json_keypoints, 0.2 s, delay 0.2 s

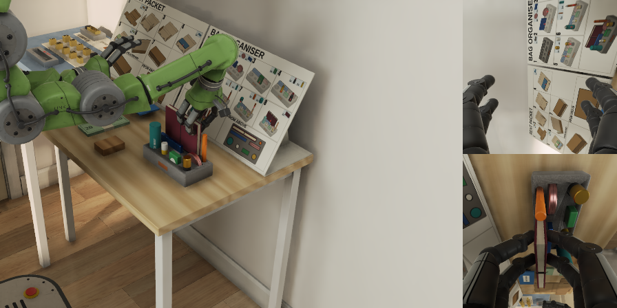R 562 -127 128, -6 35 -93, -99 -16 0, 9, tips 18 -11 146, 18 14 146, -18 13 146, -18 -11 146. L 510 110 215, 99 13 -1, -1 0 -100, 122, tips 18 69 146, 18 -69 147, -18 -69 146, -18 69 147. Base. Camera -134 -1261 878, 50 69 -53, 83 -56 6
{"right": {"points": [569.1, -168.7, 239.7, 576.4, -124.3, 127.6, 548.3, -128.8, 127.6], "thumb": [18.4, -10.9, 146.3], "index": [18.4, 13.6, 146.0], "middle": [-18.4, 13.3, 146.1], "ring": [-18.4, -11.3, 146.1]}, "left": {"points": [390.7, 94.9, 215.4, 509.3, 110.0, 143.7, 510.1, 110.7, 285.5], "thumb": [18.4, 69.2, 146.3], "index": [18.4, -68.6, 146.7], "middle": [-18.4, -68.7, 146.4], "ring": [-18.4, 69.1, 146.7]}, "base": [0.0, 0.0, 0.000]}

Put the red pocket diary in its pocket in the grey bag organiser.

{"right": {"points": [568.7, -168.7, 230.8, 571.9, -124.7, 118.7, 552.2, -127.9, 118.7], "thumb": [18.4, 11.9, 134.1], "index": [18.4, -16.9, 128.7], "middle": [-18.4, -17.1, 128.7], "ring": [-18.4, 18.3, 128.4]}, "left": {"points": [390.8, 94.9, 215.3, 509.3, 109.9, 143.3, 510.2, 110.7, 285.6], "thumb": [18.4, 69.1, 146.3], "index": [18.4, -68.7, 146.6], "middle": [-18.4, -68.3, 146.3], "ring": [-18.4, 69.0, 146.8]}, "base": [0.1, -0.1, 0.000]}
